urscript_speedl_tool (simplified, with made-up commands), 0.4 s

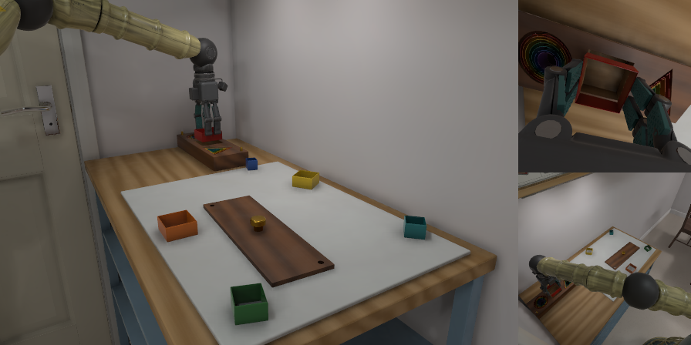R -169 268 1237, 0 100 0, 49 0 -87, 68. Base. Camera 358, -1 32 95, 100 2 0

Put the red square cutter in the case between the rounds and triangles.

speedl(in_tool([-0.001, 0.002, 0.062, 0.00, 0.00, 0.00]), a=5)
rq_move(110)
set_base([0.000, 0.000, 0.000])
